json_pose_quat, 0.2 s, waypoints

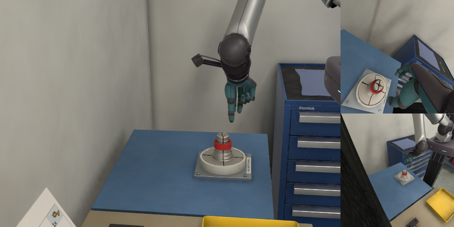R 382 -107 178, 1 2 -100, -32 -95 -2, 60, tips 15 9 125, 24 84 126, 7 84 125, -10 40 66, -21 39 59. Base. Camera 576 1156 690, -1 -93 -37, -100 2 -3
{"arm": {"position": [0.382, -0.107, 0.178], "rotation": [0.011, -0.986, 0.164, -0.006], "gripper": 0.060, "thumb": [0.015, 0.009, 0.125], "index": [0.024, 0.084, 0.126], "middle": [0.007, 0.084, 0.125], "ring": [-0.010, 0.040, 0.066], "little": [-0.021, 0.039, 0.059]}, "base": [0.000, 0.000, 0.000]}

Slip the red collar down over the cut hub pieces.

{"arm": {"position": [0.376, -0.105, 0.187], "rotation": [0.012, -0.986, 0.163, -0.004], "thumb": [0.015, 0.009, 0.124], "middle": [0.007, 0.085, 0.126], "little": [-0.022, 0.039, 0.060]}}
